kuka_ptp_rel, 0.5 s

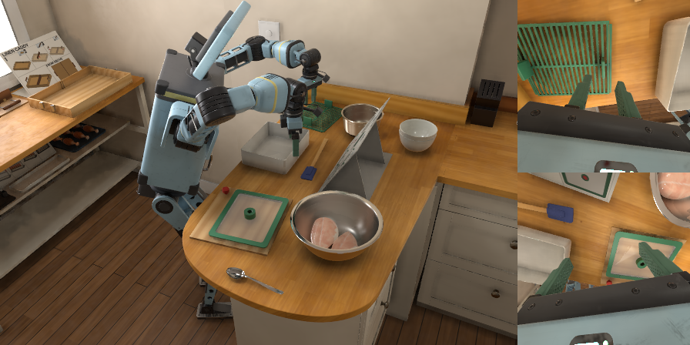R joints -3 137 34 113 130 -76 42, 415 -285 241, 0 0 -100, 0 -100 0, 110. L joints 119 40 -93 88 -83 93 -5, 543 232 134, -1 0 -100, -81 -59 0, 40. Torso joints 456. Base. Camera 275 -1629 1107, 0 81 -59, 100 -5 -6

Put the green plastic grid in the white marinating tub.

L: PTP_REL {A1 -0.87, A2 1.21, A3 -0.55, A4 1.61, A5 -1.09, A6 -1.19, A7 13.95}
